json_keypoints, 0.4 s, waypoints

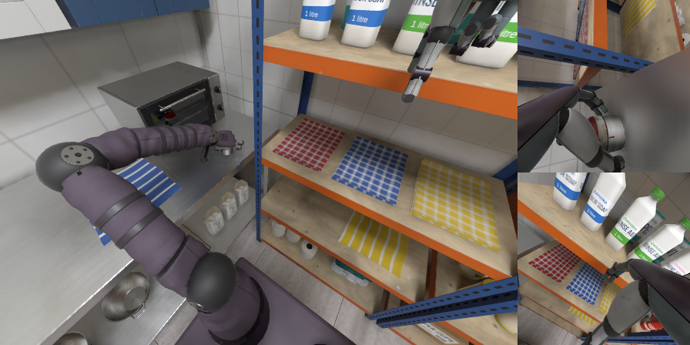R 413 25 891, 0 0 -100, 100 0 0, 114, tips 15 -25 137, 24 109 141, 6 109 141, -9 32 71, -22 32 63. L 522 581 412, 44 44 -79, -71 71 0, 81, tips 15 6 140, 24 -90 141, 6 -90 140, -9 -32 71, -22 -32 63. Camera 36 48 1000, 55 39 -73, 58 -82 0
{"right": {"points": [413.6, 25.7, 1010.9, 346.3, 25.5, 891.0, 480.5, 25.4, 890.8], "thumb": [15.1, -24.7, 137.3], "index": [23.7, 109.1, 140.7], "middle": [6.1, 109.4, 140.6], "ring": [-9.1, 32.3, 70.7], "little": [-21.9, 31.5, 62.5]}, "left": {"points": [469.3, 528.1, 506.3, 486.1, 616.2, 412.1, 557.3, 545.1, 412.0], "thumb": [15.5, 5.5, 139.7], "index": [23.6, -90.1, 140.7], "middle": [6.1, -90.1, 140.5], "ring": [-8.9, -32.2, 70.7], "little": [-22.2, -31.8, 62.8]}}

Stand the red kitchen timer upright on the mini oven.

{"right": {"points": [413.5, 25.6, 1011.0, 346.3, 25.4, 891.1, 480.5, 25.4, 890.9], "thumb": [15.1, -24.4, 137.4], "index": [23.5, 109.2, 140.7], "middle": [5.4, 109.5, 140.6], "ring": [-9.1, 32.3, 70.6], "little": [-22.0, 31.5, 62.4]}, "left": {"points": [469.7, 528.0, 511.0, 494.8, 607.8, 416.9, 548.9, 554.0, 416.5], "thumb": [15.4, -2.0, 139.6], "index": [23.6, -78.1, 140.7], "middle": [6.0, -78.0, 140.2], "ring": [-8.9, -32.2, 70.0], "little": [-22.2, -31.8, 63.0]}}
